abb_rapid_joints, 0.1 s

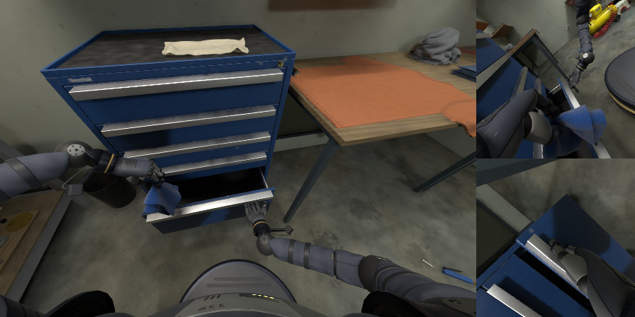R joints 18 27 -79 88 -57 -54 -79, 491 -75 446, 93 21 30, 31 0 -95, 0, tips 64 96 80, 23 82 105, 4 85 111, -14 79 105, -31 100 105. L joints 75 82 -90 108 -53 52 110, 426 293 637, 3 -15 -99, -22 96 -15, 8, tips 16 -36 124, 22 -59 126, 4 -59 125, -13 -52 122, -28 -53 109. Torso joints 410. Base. Head 0 49. Camera 129 0 1119, 66 0 -75, 0 -100 0
T_ROB_R: MoveAbsJ [18.2,27.2,-79.1,88.4,-57.0,-54.5,-78.7], vmax, fine, tool0;
T_ROB_R: g_MoveTo 0.0;
T_ROB_R: Set_thumb [64.3,95.9,79.5];
T_ROB_R: Set_index [23.4,82.0,105.0];
T_ROB_R: Set_middle [4.4,84.6,110.7];
T_ROB_R: Set_ring [-13.7,78.5,105.2];
T_ROB_R: Set_little [-30.6,99.9,104.5];
T_ROB_L: MoveAbsJ [74.7,81.5,-90.4,108.4,-53.2,51.6,109.7], vmax, fine, tool0;
T_ROB_L: g_MoveTo 7.6;
T_ROB_L: Set_thumb [16.3,-36.0,124.3];
T_ROB_L: Set_index [21.6,-58.6,125.8];
T_ROB_L: Set_middle [4.2,-58.7,125.3];
T_ROB_L: Set_ring [-12.9,-51.8,121.5];
T_ROB_L: Set_little [-27.9,-53.4,109.3];
Set_torso [410.1];
Set_base [0.0,0.0,0.0];
Set_head [0.1,48.6];

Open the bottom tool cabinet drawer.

T_ROB_R: MoveAbsJ [15.9,28.8,-79.7,91.3,-58.2,-56.2,-78.8], vmax, fine, tool0;
T_ROB_R: Set_thumb [64.6,95.7,79.7];
T_ROB_R: Set_index [23.4,81.1,104.3];
T_ROB_R: Set_middle [4.4,84.8,111.3];
T_ROB_R: Set_ring [-13.6,78.2,105.2];
T_ROB_R: Set_little [-34.3,100.9,103.5];
T_ROB_L: MoveAbsJ [74.7,81.6,-90.4,108.5,-53.2,51.6,109.7], vmax, fine, tool0;
T_ROB_L: g_MoveTo 0.0;
T_ROB_L: Set_thumb [17.3,-57.4,116.1];
T_ROB_L: Set_index [20.5,-45.6,120.9];
T_ROB_L: Set_middle [4.5,-52.2,122.5];
T_ROB_L: Set_ring [-12.8,-51.8,121.6];
Set_base [-0.2,0.0,0.0];
